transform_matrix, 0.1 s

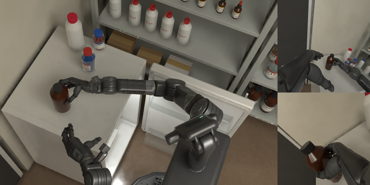R 635 -150 974, 48 82 -31, 87 -50 0, 73, tips 13 3 125, 21 90 125, 3 91 125, -13 90 122, -27 87 109. L 411 31 1170, 17 -76 -62, -98 -7 -19, 96, tips 15 12 123, 21 -106 124, 4 -106 125, -13 -107 122, -28 -104 102. Camera 89 436 2445, 14 -45 -88, -92 -39 5
right matrix: 0.155 0.866 0.476 0.635 0.270 -0.500 0.822 -0.150 0.950 0.001 -0.312 0.974; gripper: 0.073; thumb: 0.013 0.003 0.125; index: 0.021 0.090 0.125; middle: 0.003 0.091 0.125; ring: -0.013 0.090 0.122; little: -0.027 0.087 0.109
left matrix: -0.100 -0.980 0.173 0.411 -0.643 -0.069 -0.763 0.031 0.760 -0.187 -0.623 1.170; gripper: 0.096; thumb: 0.015 0.012 0.123; index: 0.021 -0.106 0.124; middle: 0.004 -0.106 0.125; ring: -0.013 -0.107 0.122; little: -0.028 -0.104 0.102

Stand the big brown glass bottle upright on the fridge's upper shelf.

right matrix: 0.154 0.866 0.476 0.635 0.268 -0.500 0.823 -0.150 0.951 0.001 -0.309 0.975; gripper: 0.058; thumb: 0.020 0.053 0.114; index: 0.021 0.062 0.123; middle: 0.004 0.077 0.123; ring: -0.013 0.084 0.122
left matrix: -0.100 -0.980 0.173 0.411 -0.642 -0.069 -0.763 0.031 0.760 -0.188 -0.622 1.170
